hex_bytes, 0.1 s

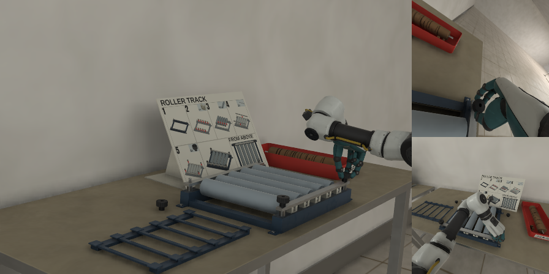R 435 444 1793, 0 100 0, 82 0 57, 20, tips 10 29 123, 25 63 125, 2 64 124, -11 43 56, -22 42 51. Base. Camera 532, 1 19 98, 100 -5 0

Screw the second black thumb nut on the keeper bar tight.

8008008008007FF831F1E80D8067FF800800800800800800800800800800800800800800800
